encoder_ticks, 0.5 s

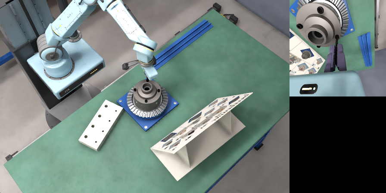R joints -66 40 -63 92 -118 -86 126, 519 236 187, -1 0 -100, -96 26 1, 5. Torso joints 490. Base. Camera 1176 -290 1453, -39 30 -87, 66 75 -4
1297,2500,1330,3094,701,1075,3484,5,490,0,0,2048

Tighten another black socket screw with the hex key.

1294,2498,1322,3093,704,1073,3519,0,489,0,0,2048
